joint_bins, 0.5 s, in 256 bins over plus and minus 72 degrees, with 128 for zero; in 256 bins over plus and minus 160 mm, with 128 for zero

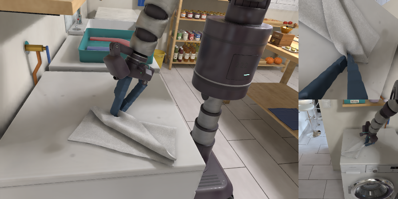R joints 26 19 37 19 -78 6 128, 309 -564 14, 15 -34 -93, 38 -85 37, 4. Torso joints 322. Camera 873 -585 411, -83 20 -52, 17 98 10

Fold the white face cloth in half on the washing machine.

144 130 103 126 186 135 83 0 128
